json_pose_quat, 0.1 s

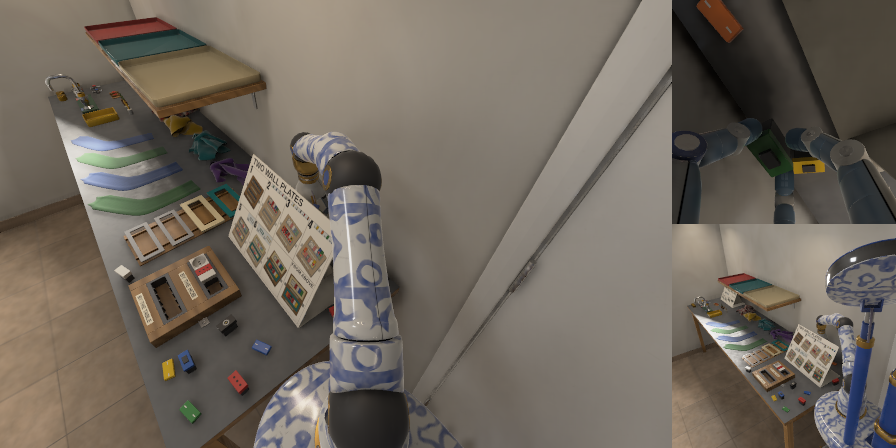R 594 -284 92, 2 -7 -100, 83 56 -2, 34, tips 0 -30 147, 9 5 147, -30 18 148. Base. Head -39 45. Camera 4 100 743, 55 -44 -70, -63 -78 0
{"arm": {"position": [0.594, -0.284, 0.092], "rotation": [0.027, 0.470, 0.882, -0.026], "gripper": 0.034, "thumb": [0.000, -0.030, 0.147], "index": [0.009, 0.005, 0.147], "middle": [-0.030, 0.018, 0.148]}, "base": [0.000, 0.000, 0.000], "head": [-0.677, 0.782]}

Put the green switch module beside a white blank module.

{"arm": {"position": [0.593, -0.286, 0.140], "rotation": [0.035, 0.466, 0.883, -0.028], "gripper": 0.019, "thumb": [0.000, -0.025, 0.146], "middle": [-0.024, 0.011, 0.146]}}
